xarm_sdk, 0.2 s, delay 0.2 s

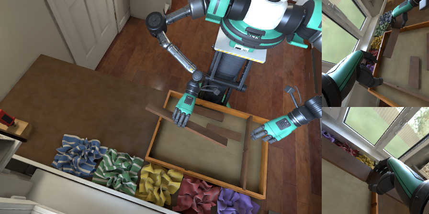R 529 -191 915, 35 -3 -94, 93 -9 35, 44, tips 15 16 124, 21 75 125, 4 75 125, -13 75 121, -28 71 109. L 525 127 1023, 0 0 -100, -65 76 0, 52, tips 15 -13 125, 24 -80 125, 7 -81 125, -10 -40 66, -21 -38 60. Base. Camera 943 -235 1764, -47 -8 -88, -30 95 7
right.set_servo_cartesian([528.8, -190.8, 915.5, 159.6, -0.4, 84.5])
right.set_gripper_position(389)
right.move_thumb(15.0, 15.9, 124.1)
right.move_index(20.9, 74.9, 125.3)
right.move_middle(3.8, 74.7, 125.1)
right.move_ring(-12.7, 74.7, 121.4)
right.move_little(-27.7, 70.6, 109.2)
left.set_servo_cartesian([524.7, 127.3, 1022.7, 180.0, -0.1, -139.7])
left.set_gripper_position(464)
left.move_thumb(15.4, -13.0, 124.6)
left.move_index(23.8, -80.4, 125.5)
left.move_middle(6.6, -80.6, 125.5)
left.move_ring(-9.9, -40.2, 66.2)
left.move_little(-21.1, -38.5, 60.2)
base.move(0.0, 0.0, 0.0)

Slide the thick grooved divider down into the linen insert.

right.set_servo_cartesian([528.1, -174.8, 929.0, 146.7, -0.2, 86.3])
right.set_gripper_position(261)
right.move_thumb(15.1, 49.1, 115.1)
right.move_index(20.6, 58.1, 121.4)
right.move_middle(4.3, 62.9, 121.3)
right.move_ring(-12.1, 70.2, 120.8)
right.move_little(-27.7, 70.4, 109.1)
left.set_servo_cartesian([526.4, 94.0, 1043.6, 179.9, -0.2, -127.6])
left.set_gripper_position(435)
left.move_thumb(15.5, -14.6, 124.7)
left.move_index(23.8, -78.7, 125.5)
left.move_middle(6.6, -78.7, 125.5)
left.move_ring(-9.9, -40.2, 66.5)
left.move_little(-21.3, -39.3, 60.2)
